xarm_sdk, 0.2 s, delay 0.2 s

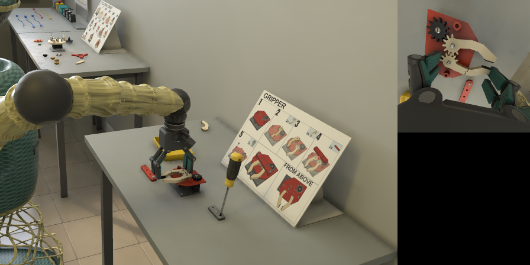R 667 -174 60, 0 0 -100, -91 -41 0, 97. Base. Camera 626 -1440 769, 8 91 -41, 100 -6 7
arm.set_servo_cartesian([666.6, -174.2, 59.7, 179.8, -0.1, -65.9])
arm.set_gripper_position(733)
base.move(0.0, 0.0, 0.0)

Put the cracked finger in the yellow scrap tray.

arm.set_servo_cartesian([666.7, -174.3, 65.3, 179.9, -0.1, -65.9])
arm.set_gripper_position(689)
base.move(-0.1, 0.1, 0.0)
